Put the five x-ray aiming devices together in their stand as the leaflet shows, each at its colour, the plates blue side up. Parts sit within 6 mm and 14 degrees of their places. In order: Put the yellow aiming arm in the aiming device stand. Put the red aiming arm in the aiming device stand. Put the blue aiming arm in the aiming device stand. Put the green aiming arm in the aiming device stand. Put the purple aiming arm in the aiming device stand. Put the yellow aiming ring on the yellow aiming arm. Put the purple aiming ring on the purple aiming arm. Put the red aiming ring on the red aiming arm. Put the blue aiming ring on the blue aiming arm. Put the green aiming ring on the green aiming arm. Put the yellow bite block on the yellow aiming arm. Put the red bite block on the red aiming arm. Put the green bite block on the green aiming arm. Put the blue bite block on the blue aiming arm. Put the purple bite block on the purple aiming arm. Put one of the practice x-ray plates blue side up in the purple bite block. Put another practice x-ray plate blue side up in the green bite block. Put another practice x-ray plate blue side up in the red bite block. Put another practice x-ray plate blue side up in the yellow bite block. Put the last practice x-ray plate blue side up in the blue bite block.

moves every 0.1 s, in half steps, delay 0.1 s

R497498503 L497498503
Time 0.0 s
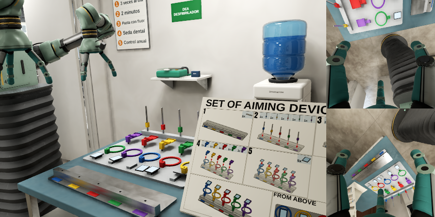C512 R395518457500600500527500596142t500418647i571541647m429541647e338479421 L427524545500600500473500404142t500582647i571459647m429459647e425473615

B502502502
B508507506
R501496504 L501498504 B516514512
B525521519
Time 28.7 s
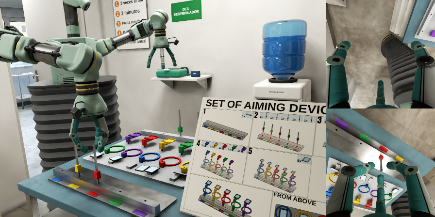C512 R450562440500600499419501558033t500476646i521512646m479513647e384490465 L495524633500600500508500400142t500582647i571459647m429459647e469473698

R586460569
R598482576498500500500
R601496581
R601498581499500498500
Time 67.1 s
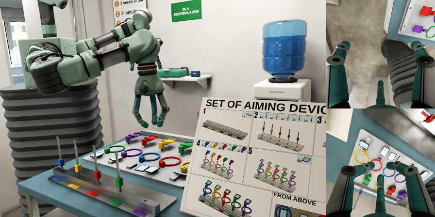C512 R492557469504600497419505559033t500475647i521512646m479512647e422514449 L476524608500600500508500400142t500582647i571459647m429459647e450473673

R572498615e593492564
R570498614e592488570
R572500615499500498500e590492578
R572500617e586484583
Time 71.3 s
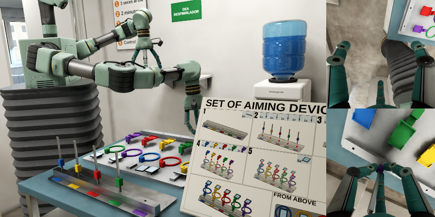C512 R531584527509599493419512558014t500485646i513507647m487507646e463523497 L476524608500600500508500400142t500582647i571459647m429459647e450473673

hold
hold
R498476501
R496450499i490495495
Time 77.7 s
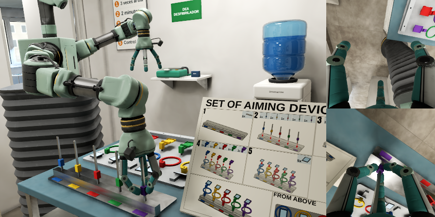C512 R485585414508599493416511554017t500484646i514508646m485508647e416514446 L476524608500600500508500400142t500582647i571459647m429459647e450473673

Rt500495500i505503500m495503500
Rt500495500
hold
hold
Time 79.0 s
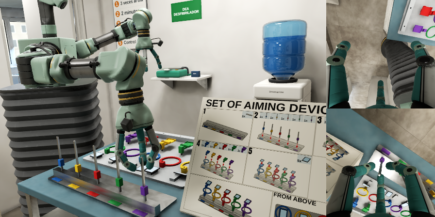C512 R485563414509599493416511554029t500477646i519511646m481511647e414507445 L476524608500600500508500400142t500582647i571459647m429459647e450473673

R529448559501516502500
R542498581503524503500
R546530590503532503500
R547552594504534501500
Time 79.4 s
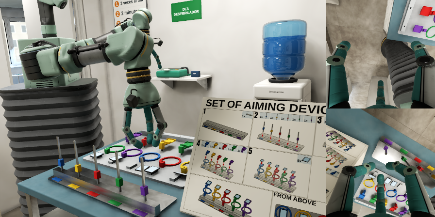C512 R490558424507600493422510562029t500477646i519511646m481511647e417505446 L476524608500600500508500400142t500582647i571459647m429459647e450473673

R548560597504534499500
R548562598504534499500
R548564598506534500500
R549562599506532501500
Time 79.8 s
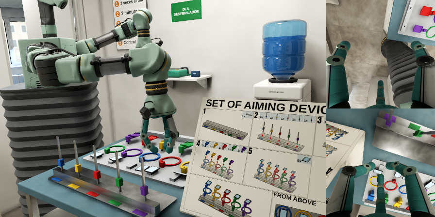C512 R499569440505600494437508577029t500477646i519511646m481511647e424510450 L476524608500600500508500400142t500582647i571459647m429459647e450473673

R550562597506532501500
R546558590504530501500
R538550580502526499500
R528538561502520499500
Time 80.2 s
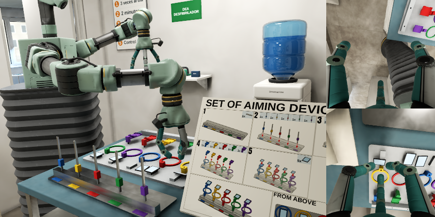C512 R509581458503600497454504589029t500477646i519511646m481511647e436519459 L476524608500600500508500400142t500582647i571459647m429459647e450473673

R517526546502514499500
R510512525
R503502513500504500500
hold
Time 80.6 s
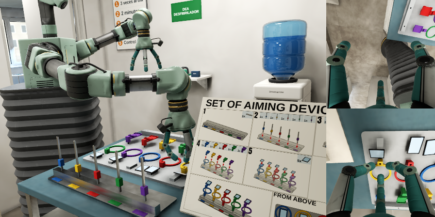C512 R512585463504600498460504591029t500477646i519511646m481511647e438521462 L476524608500600500508500400142t500582647i571459647m429459647e450473673

hold
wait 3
R500516502500498500500t500501500i498499499m502498499
R500536500t500504498i494496497m507496497
R500546500500498500500t500501500i498499500m502499500
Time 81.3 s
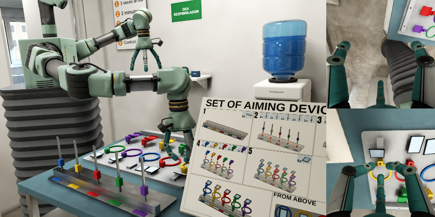C512 R512586463503600497460504591027t500478646i518511646m482510646e439522463 L476524608500600500508500400142t500582647i571459647m429459647e450473673

R500540500t500503499i496498498m504498498
R498524501t500506498i493496497m507496497
Rt500499501i501500501m499500501
Ri505503503m494503503
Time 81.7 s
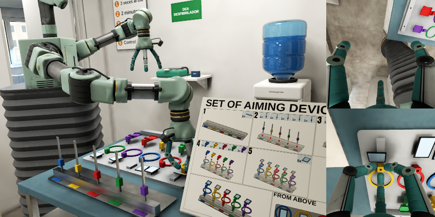C512 R512593463503600498459503591017t500482645i514508644m487508644e440525464 L476524608500600500508500400142t500582647i571459647m429459647e450473673

R498498501i503502502m497502502
R498498501t500503499i496498499m504498499
Rt500507497i491495496m510494496
Rt500504501i497498501m502499501
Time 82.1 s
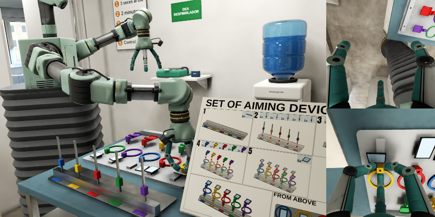C512 R512594463503600497459504591022t500480646i516509646m485509646e440525465 L476524608500600500508500400142t500582647i571459647m429459647e450473673

Rt500498501i502501501m498501501
Rt500501500i498499499m502499499
Rt500505497i493496496m507496496
Rt500506498
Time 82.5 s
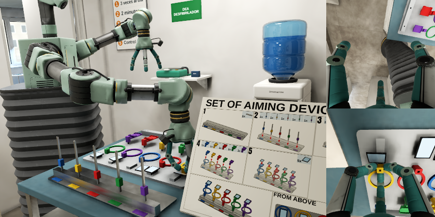C512 R512594463503600497459504591016t500482646i514508646m487507646e440525464 L476524608500600500508500400142t500582647i571459647m429459647e450473673

hold
hold
R498476501t500505498
R493452502i494496497m506496497
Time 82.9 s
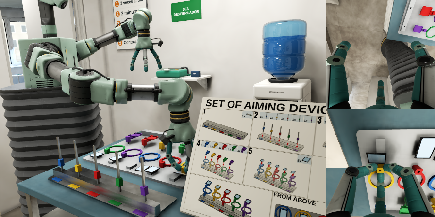C512 R512594463503600497459504591014t500483646i513508645m488507645e440525465 L476524608500600500508500400142t500582647i571459647m429459647e450473673

R476424498
R448412495t500506497i493495497
R416418491m506496497
R391434489m507496497
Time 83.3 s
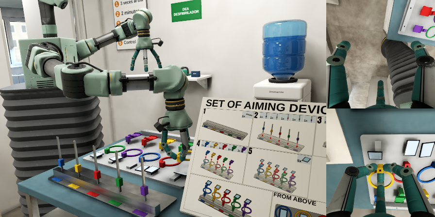C512 R508582463504600497459504591014t500483646i512507645m489507645e436520460 L476524608500600500508500400142t500582647i571459647m429459647e450473673

R377448488502502500500t500507497i491494495m508495496
R373454487
R373456487
R373456487
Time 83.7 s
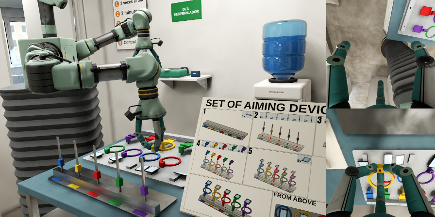C512 R485572460504600497460504591013t500483646i512507645m489507645e413512445 L476524608500600500508500400142t500582647i571459647m429459647e450473673

R375454487502502500500
R373454487
R374454485
R374454485
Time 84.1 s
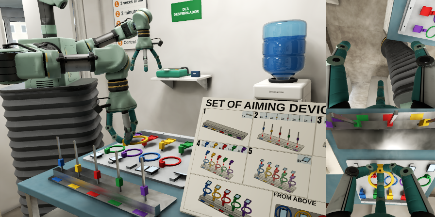C512 R466566457504600498461504592013t500483646i512507645m489506645e398505440 L476524608500600500508500400142t500582647i571459647m429459647e450473673

R375454487502502500500
R377456488
R386458488e386452511
R398462489502500500500e400466514
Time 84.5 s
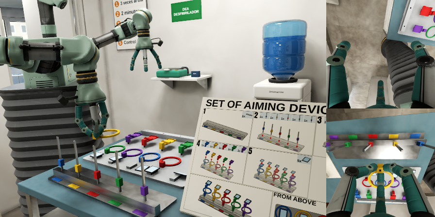C512 R442557454505600498461504592013t500483646i512507645m489506645e371492439 L476524608500600500508500400142t500582647i571459647m429459647e450473673

R419470492e422474516
R441478496e447480514
R467488498
hold
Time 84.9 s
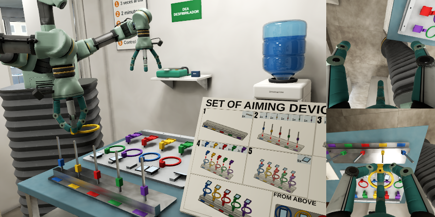C512 R431554453505600499461503592013t500483646i512507645m489506645e360488441 L475524608500600500508500400142t500582647i571459647m429459647e450473673

hold
hold
Ri492493495
hold
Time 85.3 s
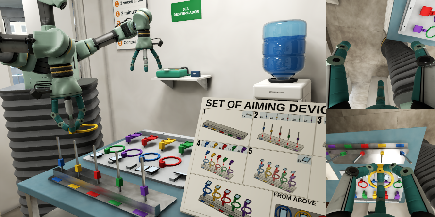C512 R431553453504600499461503592013t500483646i512507645m489506645e359488442 L476524608500600500508500400142t500582647i571459647m429459647e450473673

hold
hold
hold
R499512506500504502500
R500526510500506502500
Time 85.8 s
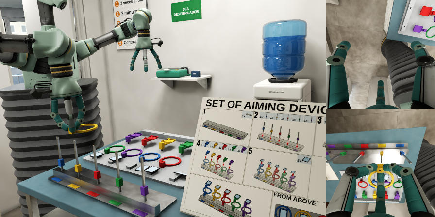C512 R431553453504600499461503592013t500483646i513507645m489506645e359488442 L476524608500600500508500400142t500582647i571459647m429459647e450473673

R500528510500506502500
R499518506
R500510502
R498508501
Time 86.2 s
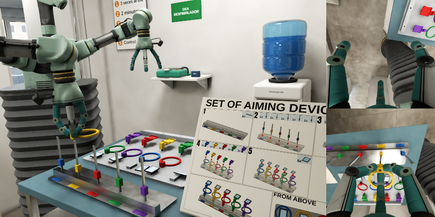C512 R431558454503600499464502593013t500483646i513507645m489506645e360489441 L476524608500600500508500400142t500582647i571459647m429459647e450473673

R497510503
R497512503
hold
R498504501
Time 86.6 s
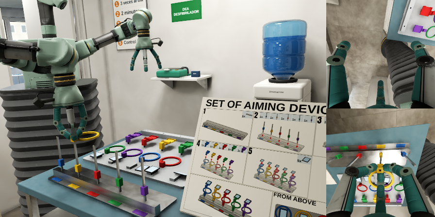C512 R431560454503600499464502593013t500483646i513507645m489506645e361489441 L476524608500600500508500400142t500582647i571459647m429459647e450473673

hold
hold
R498496501
R498498501
R500514502498500501500
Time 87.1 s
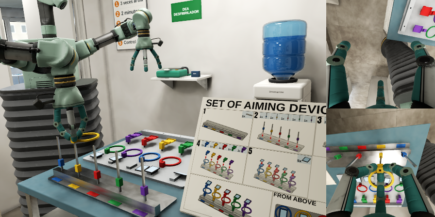C512 R431561454503600499464502593013t500483646i513507645m489506645e361489441 L476524608500600500508500400142t500582647i571459647m429459647e450473673

R499536504
R499556504498498501500m506495497
R499566504498498501500
R499562504498498501500
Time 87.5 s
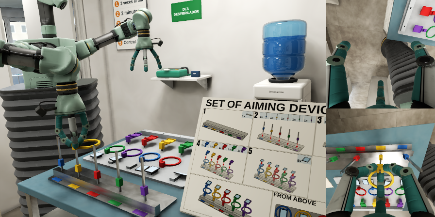C512 R431568454502600497464503593013t500483646i513507645m489506645e363490441 L476524608500600500508500400142t500582647i571459647m429459647e450473673

R499554504
R497538503498500501500
R497528503
R497516503498500500500
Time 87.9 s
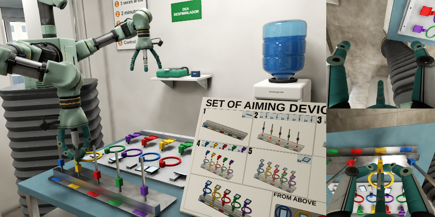C512 R431578455501600496463504593013t500483646i512507645m489506645e367493440 L476524608500600500508500400142t500582647i571459647m429459647e450473673

R498508501t500506497i494495496m505496497
Rt500502499i498498499m502499499
Rt500499500i501500500m499500500
Rt500498500i502501500m498501500
Rt500497500i503502500m497502500
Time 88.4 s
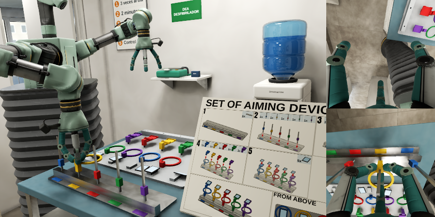C512 R431579455501600496463504593016t500481646i514507646m488507646e368493440 L476524608500600500508500400142t500582647i571459647m429459647e450473673

Rt500496500i503502500m496502500
Rt500497500i503502500m496502500
Rt500499501i503502501m495503501
Ri503502501
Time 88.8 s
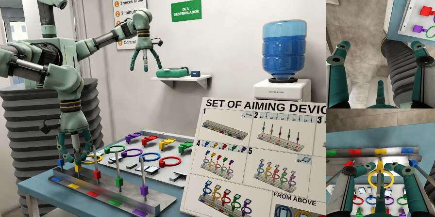C512 R431579455501600496463504593023t500478646i517509645m485508645e368493440 L476524608500600500508500400142t500582647i571459647m429459647e450473673

Rm497502501
hold
hold
R498476501
R498454501e489498501
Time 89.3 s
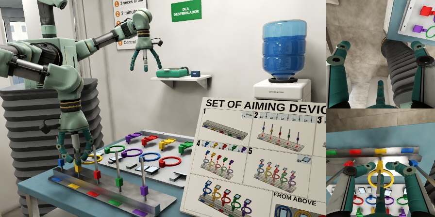C512 R431579455501600496463504593028t500478647i519511646m481511647e368493440 L476524608500600500508500400142t500582647i571459647m429459647e450473673

R497420503e483494504
R500400506
R510400525
R521422547500498500500
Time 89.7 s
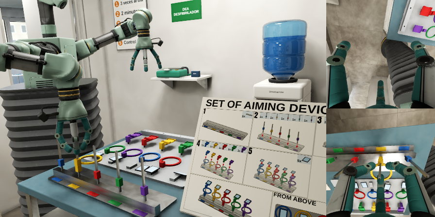C512 R431566455501600496463505593028t500478647i519511646m481511647e364491440 L476524608500600500508500400142t500582647i571459647m429459647e450473673

R535470573
R546514590498498500500
R552546597499498498500
R551556599499496498500
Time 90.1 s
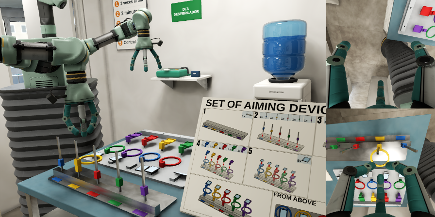C512 R437560465502600495462505593028t500478647i519511646m481511647e372493439 L476524608500600500508500400142t500582647i571459647m429459647e450473673

R549560599499496498500
R549560599499496498500
R549560599
R548558597499498496500
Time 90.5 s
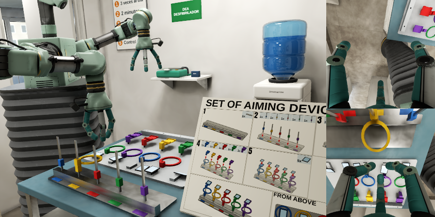C512 R446571482503600494460506592028t500478647i519511646m481511647e392503439 L476524608500600500508500400142t500582647i571459647m429459647e450473673

R546554590
R538548580499498498500
R530536563499498498500
R519524546
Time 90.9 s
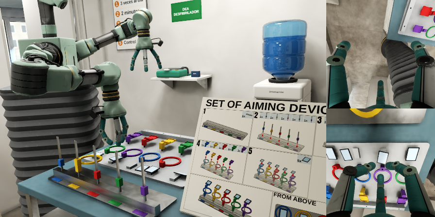C512 R455582499504600494459507591028t500478647i519511646m481511647e414518446 L476524608500600500508500400142t500582647i571459647m429459647e450473673

R510512525
hold
hold
hold
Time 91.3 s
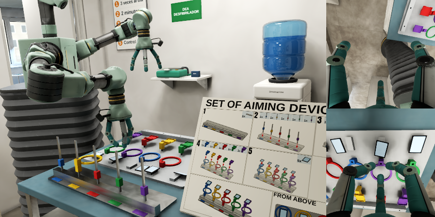C512 R458585503505600493459508591028t500478647i519511646m481511647e417520448 L476524608500600500508500400142t500582647i571459647m429459647e450473673

hold
hold
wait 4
R498516501t500501500i499500500m501500500
R500536500
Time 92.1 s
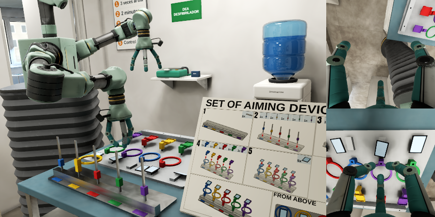C512 R458585503505600493459508591028t500478647i519511646m481511647e417520448 L476524608500600500508500400142t500582647i571459647m429459647e450473673

R498548500
R498542501e505514505
R498526501
hold
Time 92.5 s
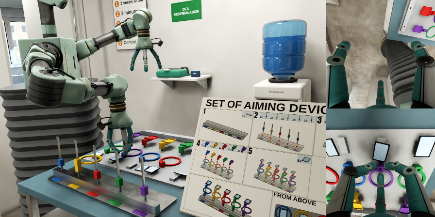C512 R458593503505600493459508591027t500479647i518511646m482511647e417523449 L476524608500600500508500400142t500582647i571459647m429459647e450473673

hold
Rt500505500i497498500m503498500
Rt500506500i496498500m504497500
Ri496498500m504497500
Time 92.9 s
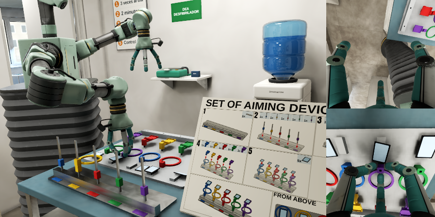C512 R458594503505600493459508591021t500483647i516510646m484510647e417523449 L476524608500600500508500400142t500582647i571459647m429459647e450473673

Rt500502499i499499499m501499499
Rt500505498i495497498m505497498
Rt500507497i493495496m507496496
Rt500504498i496497498m504498498
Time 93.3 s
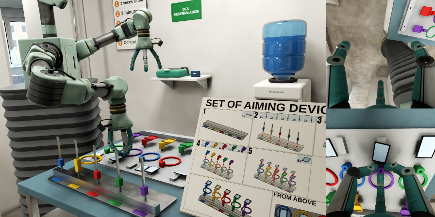C512 R458594503505600493459508591015t500485646i514509646m486508646e417523449 L476524608500600500508500400142t500582647i571459647m429459647e450473673

Ri495497498m504498498
Rt500504498i494496497m505497498
Rt500505498
Ri493495497m506497497
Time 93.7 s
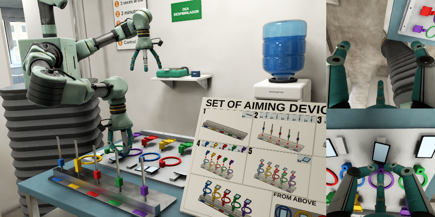C512 R458594503505600493459508591015t500485646i514509646m487507645e417523449 L476524608500600500508500400142t500582647i571459647m429459647e450473673

R498482501
R498462501
R503436486
R509418463
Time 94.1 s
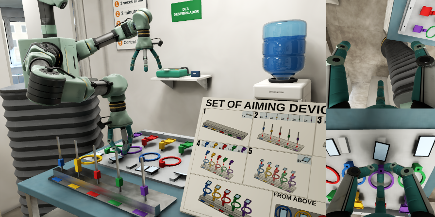C512 R458589502505600493459508591014t500485646i514509646m487507645e417521448 L476524608500600500508500400142t500582647i571459647m429459647e450473673

R519420433
R525434407
R532452390
R535458383
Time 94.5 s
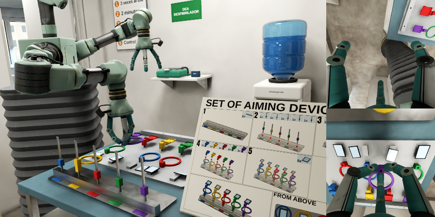C512 R462577488505600494459508591014t500485646i514509646m487507645e409512443 L476524608500600500508500400142t500582647i571459647m429459647e450473673

R535460383500500500500
R535460383
R535460383500500500500
R533458383500500500500
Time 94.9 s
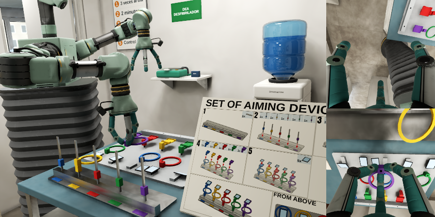C512 R468572470505600494459507591014t500485646i514509646m487507645e403508441 L476524608500600500508500400142t500582647i571459647m429459647e450473673

R533460383
R533460383
R533460383500500500500t500506498i493494496m506497497
R533460385t500507497i492494495m508496496
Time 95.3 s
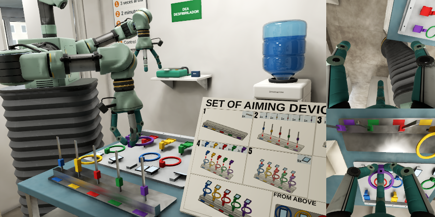C512 R475564446504600495459506591014t500485646i514508646m487507645e402506441 L476524608500600500508500400142t500582647i571459647m429459647e450473673

R535460385i491493495
R535460385m508495496
R532462390
R529464400498498500500
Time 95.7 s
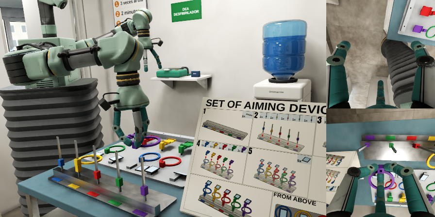C512 R482558426504600496459506591014t500485646i514508646m488507645e410507444 L476524608500600500508500400142t500582647i571459647m429459647e450473673

R522470421
R514478444498498501500
R506486468498500501500
R501490486
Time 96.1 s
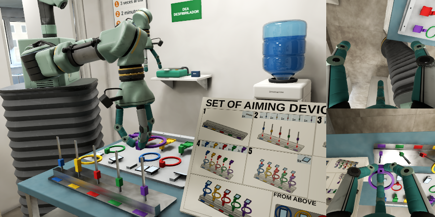C512 R485554414503600496458505591014t500485646i514508646m488507645e420505447 L476524608500600500508500400142t500582647i571459647m429459647e450473673

hold
hold
hold
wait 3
R499510506498502500500
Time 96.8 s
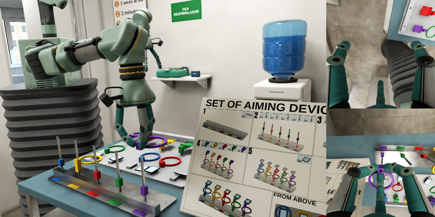C512 R485554413503600495458506591014t500485646i514508646m488507645e420504448 L476524608500600500508500400142t500582647i571459647m429459647e450473673

R500522508496504501500
R498524508
R499516506
R497508503
